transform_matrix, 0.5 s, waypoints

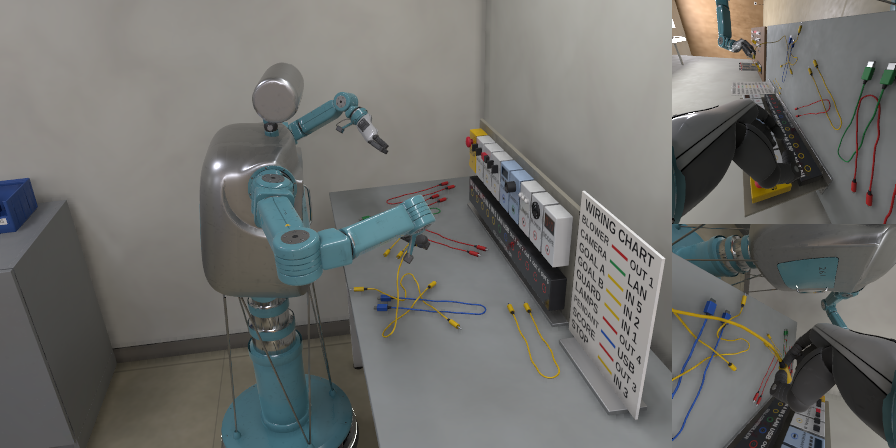R 422 -271 196, 54 39 -75, -59 81 -1, 1, tips 18 35 106, 18 57 108, 7 45 62. L 438 347 227, 67 0 -74, 0 100 -1, 11, tips 17 -28 106, 18 -66 108, 6 -44 75. Base. Camera 179 -1594 921, 3 90 -44, 99 -7 -9
right matrix: -0.597 -0.593 0.541 0.422 -0.446 0.805 0.391 -0.271 -0.667 -0.008 -0.745 0.196; gripper: 0.001; thumb: 0.018 0.035 0.106; index: 0.018 0.057 0.108; middle: 0.007 0.045 0.062
left matrix: -0.740 -0.004 0.672 0.438 -0.008 1.000 -0.002 0.347 -0.672 -0.007 -0.740 0.227; gripper: 0.011; thumb: 0.017 -0.028 0.106; index: 0.018 -0.066 0.108; middle: 0.006 -0.044 0.075
base: 0.000 0.000 0.000

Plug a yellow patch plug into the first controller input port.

right matrix: -0.624 -0.539 0.566 0.373 -0.404 0.842 0.358 -0.314 -0.669 -0.005 -0.743 0.271; gripper: 0.000; thumb: 0.020 0.049 0.098; index: 0.022 0.043 0.098; middle: 0.007 0.044 0.063
left matrix: -0.741 -0.005 0.672 0.439 -0.008 1.000 -0.002 0.347 -0.672 -0.007 -0.741 0.227; gripper: 0.012; thumb: 0.017 -0.028 0.107; index: 0.018 -0.066 0.107
